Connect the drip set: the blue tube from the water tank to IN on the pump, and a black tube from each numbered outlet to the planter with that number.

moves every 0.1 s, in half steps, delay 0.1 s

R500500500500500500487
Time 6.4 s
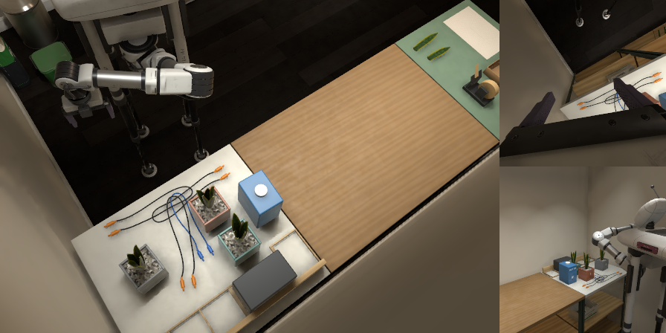C565 R385793426500600500595500531110e473754439

R505506496500492500500
R512518489501478502463e511512504
R524532482503462500500e523520509
R533542474504446502460
R541552467504432502472e540534518
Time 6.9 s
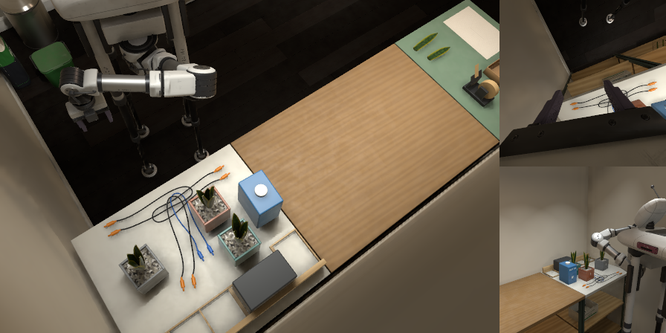C565 R390798423499600502585500552062e477757441

R545558463504424505471e544542520
R548564461504418505500e546534532
R551564461502416506500
R549564462502416506500e541524541
R548564461501416507500e540546531
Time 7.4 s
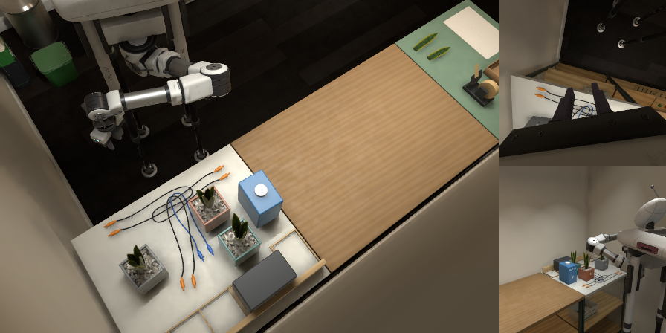C565 R402814413493600502530500595033e487764449

R548566461500416506500e538544531
R550566459500416506500e533528538
R551564461498418507500
R549564462498416507500
R548564461495416507500
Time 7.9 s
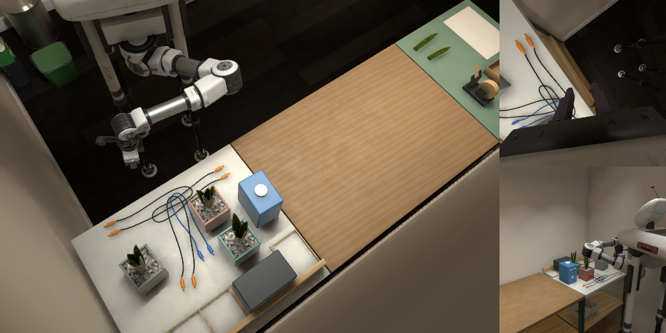C565 R414831404488599495459499591033e495772458

R550564459495416504500
R550564459494418502500
R550562459494418502500
R545558463494422502500
R541552467494430502500
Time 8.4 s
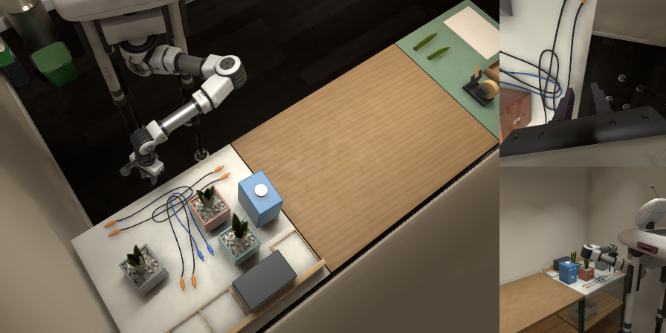C565 R427848393493598483407500536033e497773462

R531540475496446501500
R523528480496460501500
R514516488497476500500
hold
hold
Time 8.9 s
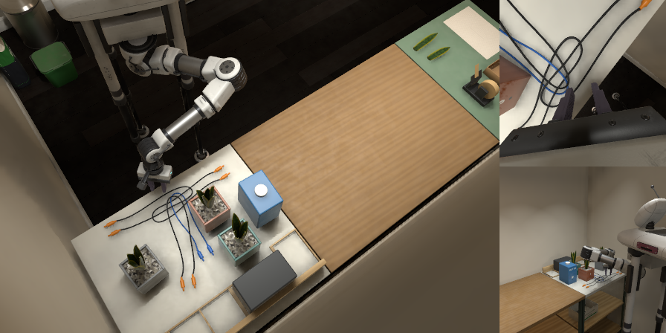C565 R431853389497598480401500511033e497774461

R503498500499500498539
R520488504500504500500
R539476508500508500500
R563462514500512500500
R580454518499516498500
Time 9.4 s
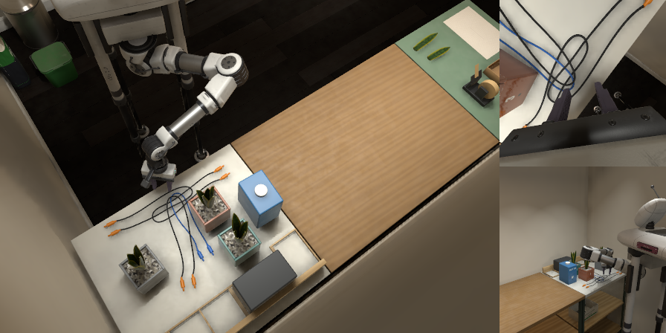C565 R440848391497598479402500517067e500772468

R595444521499520498500
R602440523500522500500e520502596
R609438522500522500500
R615440516500524500500
R620440507500528497500
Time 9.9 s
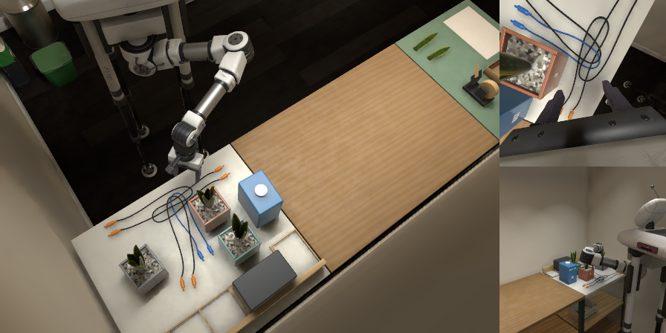C565 R464834396493598479406501534072e504772491

R619442497502530499500
R617444485502532499500
R617448475503532497500
R619450466503534497500
R619454460503534497500
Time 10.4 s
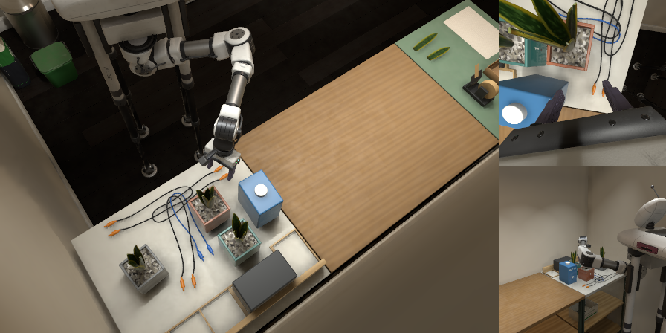C565 R494820392489598483419501559072e504774491

R619458457503534497500
R618462456503532497500
R606472458503530497500
R589484462502526496500
R560502469500518497500
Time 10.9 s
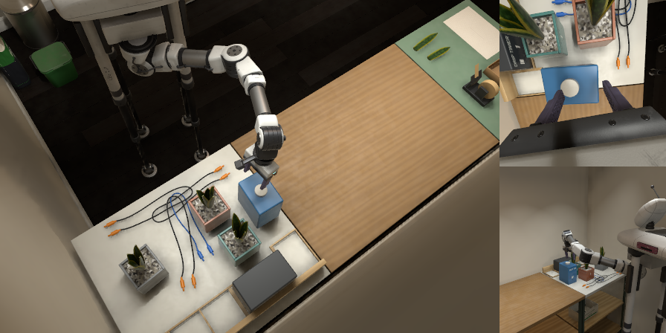C565 R522811382485598489438499578072e501774471

R537516478500512497500
R516518488
hold
hold
hold
